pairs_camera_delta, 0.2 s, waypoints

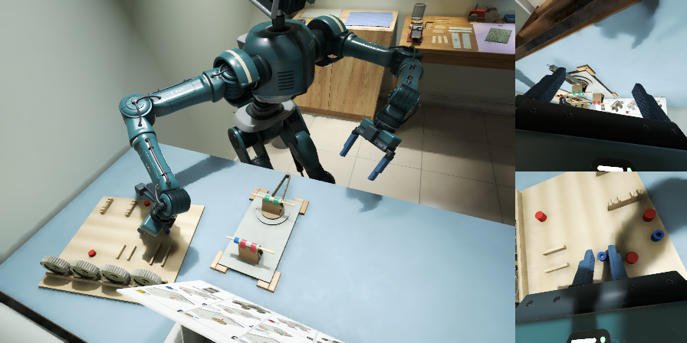R -334 163 861, -62 41 67, 28 -68 68, 24. L 290 -22 835, -43 80 41, 46 59 -67, 110. Base. Camera 712, -9 -72 -69

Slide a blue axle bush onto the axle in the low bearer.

R: position x=+0 y=+2 z=+1 rotation rx=+0.2 ry=+0.1 rz=+0.0
